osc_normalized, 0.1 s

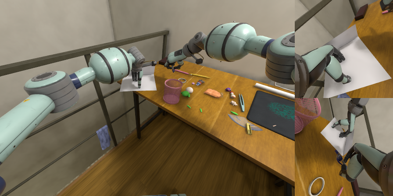R 782 -182 821, 49 -10 -86, 19 98 0, 1, tips 18 34 106, 19 57 108, 6 44 67, -10 42 60. L 742 22 755, 1 1 -100, -99 -13 -1, 60, tips 15 -9 124, 21 -84 125, 3 -84 125, -12 -85 122. Camera 132 -4 1124, 78 -3 -63, -4 -100 0

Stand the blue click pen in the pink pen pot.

[0.000, 0.000, 0.000, 0.000, 0.000, 0.000, 1.00, 0.000, 0.000, 0.000, 0.000, 0.000, 0.000, 0.000, 0.000, 0.000, 0.000, 0.000, 0.000, 0.000, 0.000, 0.000, 0.000, 0.000, 0.000, -0.26, 0.000, 0.000, 0.000, 0.000, 0.000, 0.000, 0.008, -0.006, -0.002, 0.000, 0.000, 0.000]
